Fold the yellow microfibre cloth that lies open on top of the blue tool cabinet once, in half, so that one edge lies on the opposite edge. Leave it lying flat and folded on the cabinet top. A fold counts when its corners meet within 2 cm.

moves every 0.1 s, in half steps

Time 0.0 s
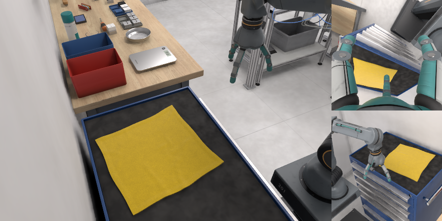C543 R561632440500600500539500408142t500418647i571541647m429541647e615565384

Rt500501500i499500500m501500500
R490502500500494500500t500512500i490494500m510494500
R476504499500486500500
R455510499500474500500t500510499i491495499m509495499
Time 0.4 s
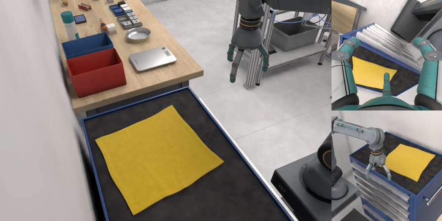C543 R559632440500600500543500410126t500429647i561535647m439535647e615565384

R439512499500464500500t500507499i491495499m509495499
R429516499500458500500t500506500i490495500m510495500
R424518500500456500500t500505500i490494500m510494500
R425520498500454502500t500506500i489494500m511494500
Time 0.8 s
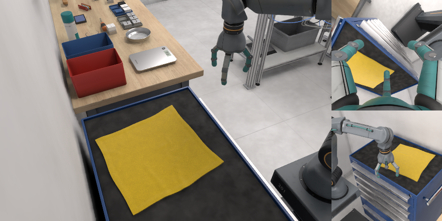C543 R546635440501600500565499424104t500436647i550529647m450529647e607567389

R425520498500454502500t500507500i490494500m510494500
R427520499500454502500t500508500i490494500m510494500
R427522499500454500500t500508500i490494500m510494500
R427522499500454500500t500509500i490494500m510494500
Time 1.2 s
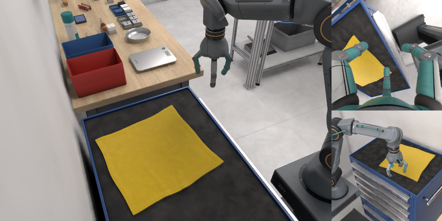C543 R533639440501600500584499446079t500446646i538522647m462522647e597570394

R427524499502456502500t500509500i490494500m510494500
R427526499502456502500t500510500i490494500m510494500
R429528499500456502500t500512500i489494500m511494500
R429530499500454502500t500512500i494497500m506497500
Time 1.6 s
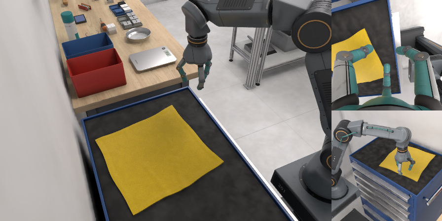C543 R519644440501600500596499471052t500459647i527515647m473515647e587575398

R431532499500454502500t500512500i495497500m505497500
R431534497500454502500t500512500i497498500m503498500
R435538498500454500500t500502499i495497498m505497498
R439544499500454500500t500509497i485491494m515491494
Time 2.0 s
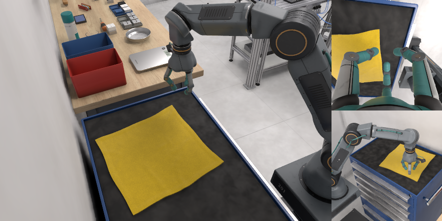C543 R507651440501600500600499500038t500470646i522512646m479512646e577581401

R445550498502454502500t500504499i496498499m504498499
R457552499500460502500t500512497i489494496m511494496
R472548498500466502500t500500502i508504503m492504503
R486536499500476500500t500498502
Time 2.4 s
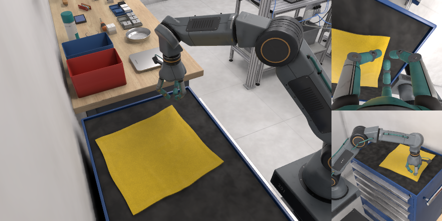C543 R500660439500600500597500524024t500477645i516509644m484509644e569587403

Ri509505503
hold
hold
hold
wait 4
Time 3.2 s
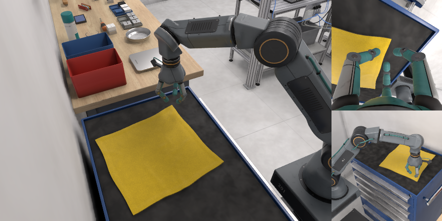C543 R499661439500600500596500527035t500474647i522513646m478512646e568588403

R490512500
R482526500
R478542499
R484546499
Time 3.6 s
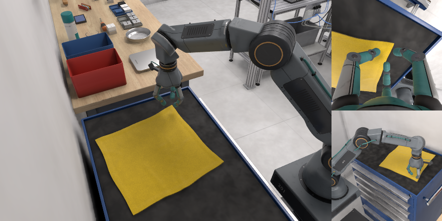C543 R496667439501600500596500528036t500474647i522513646m478512646e566590404

R490544500
R496538499
R500530500
R500522500
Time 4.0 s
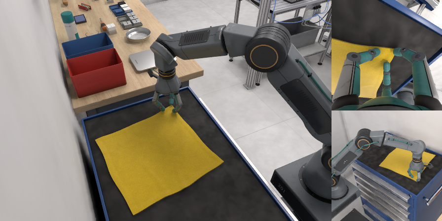C543 R495674439501600500596500527036t500474647i522513646m478512646e564592405

hold
R500504498
hold
Rm500501501
Rt500499500
Rt500505500i497498500m504498500
R501502496m504498500
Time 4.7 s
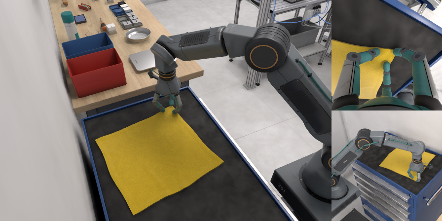C543 R495674439500600500596500527034t500475646i522513646m478512647e563593405

R500502492i497498500m504498500
R498502489t500505500i497498500m504498500
R497502487t500504500i497498500m503498500
R497500487t500504500i497498500m503497500
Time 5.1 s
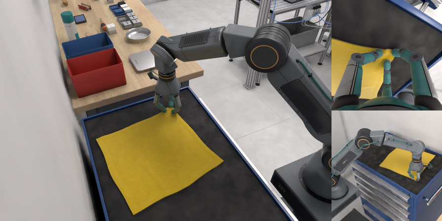C543 R495674438500600500596500527023t500482646i518510646m484510646e563592404

R497500485t500504500i497498500m503497500
R497502485t500504501i497498501
R499502487t500504501i497498501m503498501
R500502492t500504500i496498500m503498501
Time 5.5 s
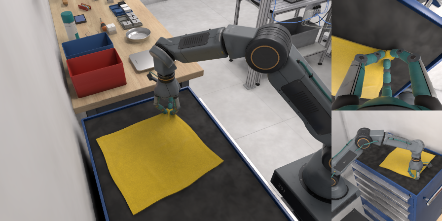C543 R495674436500600500596500527015t500487647i516509647m487508646e563592403

Rt500506500i495497500
Ri494497499m504497500
R500502498t500506499i498499499m505496499
R500502498t500501499
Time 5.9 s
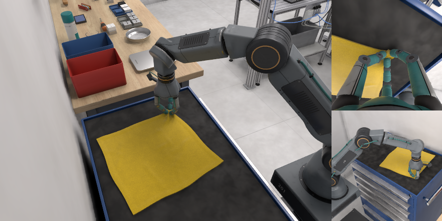C543 R494674435500600500596500527009t500490648i514508647m490507648e563592403

R500498498m506496499
R500486498500494500500t500504498i496497498m504497498
R501470496500484500500t500508496i491495496m507495495
R504452493500474500500t500511495i488493494m510493493
R509436488500468500500
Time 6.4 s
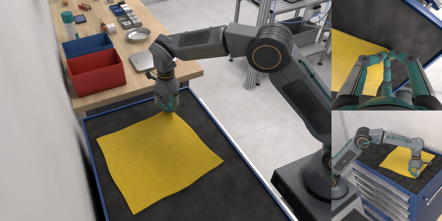C543 R495670435500600500594500535004t500492646i511507646m492505647e564591402

R515426477500462500500
R522424464500456500500
R531428453500454500500
R537436444500454500500
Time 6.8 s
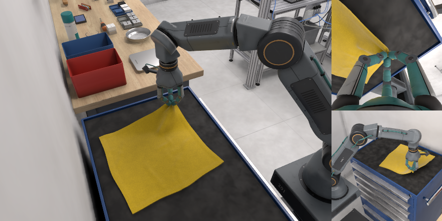C543 R498657429500600500582500558004t500492646i510507646m492505647e570585398

R540446437500454500500
R542456429500454500500
R545466426500454500500
R547476424498454498500
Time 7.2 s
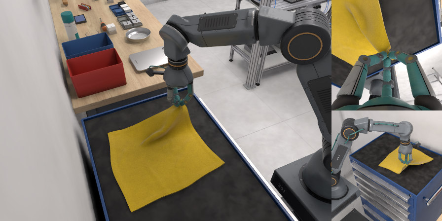C543 R505649417499600501562500579004t500492646i509508646m492505647e579577390

R544486428498456498500
R539496435498462498500
R525500458500476500500
R512500480500488500500
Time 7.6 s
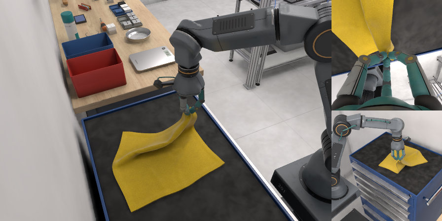C543 R512647406500600500541500591004t500492646i509508646m492505647e587572384

hold
hold
hold
hold
R515506479500486500500
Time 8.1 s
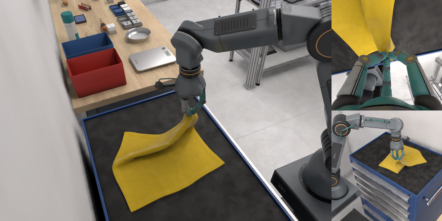C543 R513647405500600500540500592004t500492646i509508646m492505647e587572384

R528516455500472500500
R541532435500460500500
R546548428500458500500
R544564430500456500500
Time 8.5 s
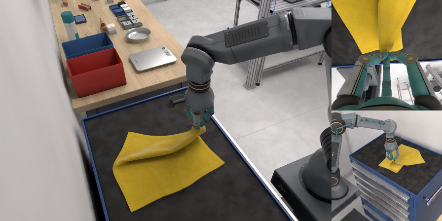C543 R520654394500600501517500599003t500492647i509508646m492504647e593570380

R541572435498456500500
R533574450498456500500
R524568462500458500500
R518556475500462500500
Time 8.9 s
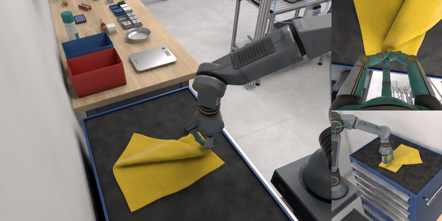C543 R525667385500600500490500600003t500492647i508508645m491504647e595569377

R511544486500466500500i494493496
R506526493498478500500
hold
hold
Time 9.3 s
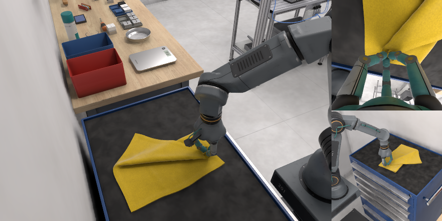C543 R526672384500600500478500597003t500492647i508508645m491504646e594569377

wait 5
R500502500
hold
R500500500500498500500
hold
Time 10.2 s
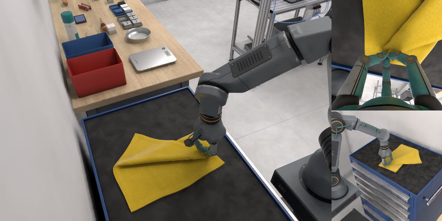C543 R526672384500600500478500597003t500492647i508508645m491504646e594569377

hold
Rt500506496i496494496m508497495
R500498500t500496499i503498499m499502498
R500490500500504500500t500486500i511503501m490507500
R498480502500506500500t500483501i514505502m487509501
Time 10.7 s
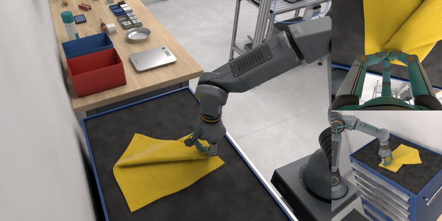C543 R526671384500600500478500597009t500488646i511508645m490505645e594569377

R495464503500512500500t500486501i514506502m487508502
R489448506500518500500i508504501m493505501
R469428512500528500500i503501500m497502500
R442420520500534500500
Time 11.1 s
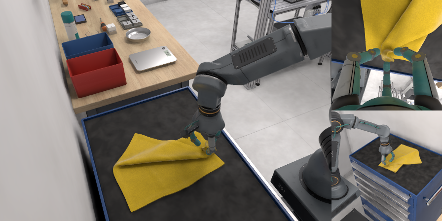C543 R524663385500600500488500599037t500474647i523513647m478513647e596569377

R416434531500538500500i499500500
R395460539500540500500
R384486543500542500500
R380504544500542500500
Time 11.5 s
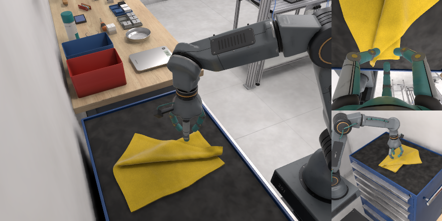C543 R507654391500600500512500599037t500474647i523513647m477513647e583574380

R382518544502542500500
R384526545502540500500
R384532545502540502500
R387534541500540502500
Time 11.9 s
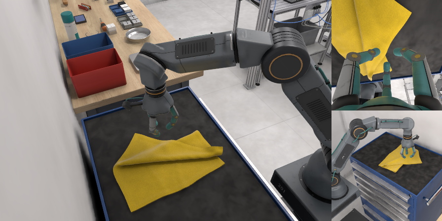C543 R486658399501600500537500593037t500474647i523513647m477513647e563588385

R402532536500536502500
R422528528500528502500
R453518519502518502500
hold
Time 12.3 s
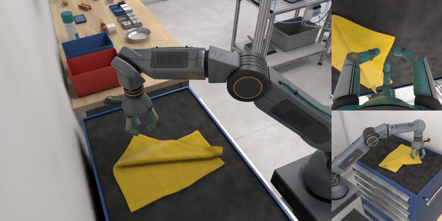C543 R471663404500600500554500584037t500474647i523513647m477513647e548604389

hold
hold
hold
hold
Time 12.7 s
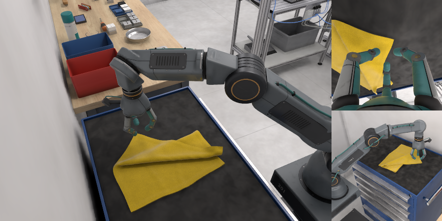C543 R470663405500600500555500584037t500474647i523513647m477513647e547604389

hold
R502496500
hold
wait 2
R491518496
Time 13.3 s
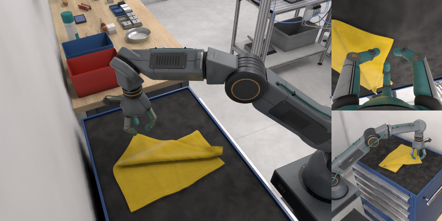C543 R470663405500600500555500584037t500474647i523513647m477513647e547604389

R481540494
R481554494500498500500
R488550497
R496536499
